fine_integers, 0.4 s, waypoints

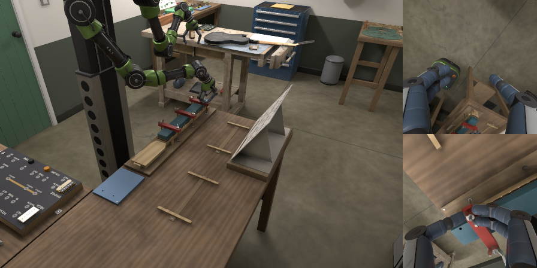R 444 259 963, 0 -1 -100, -44 -90 1, 11, tips 0 -15 129, 12 11 128, -12 15 130. L 79 701 1147, 0 0 -100, 87 50 0, 71, tips 0 45 145, 12 -43 146, -12 -44 146. Base. Camera 1129 -1088 1787, -39 72 -57, 88 48 2
44429,25912,96348,30518,-7032,96,1110,0,-1517,12859,1152,1147,12841,-1151,1460,12959,7865,70087,114713,-15719,-27159,-11,7145,0,4507,14542,1151,-4315,14619,-1151,-4382,14627,0,0,0

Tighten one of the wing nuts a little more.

44474,25840,96317,30489,-7109,76,875,0,-1319,12761,1152,1298,12920,-1151,1243,12863,7860,70052,114733,-15719,-27159,-7,7142,0,4558,14489,1151,-4349,14620,-1151,-4344,14622,-5,-7,-2
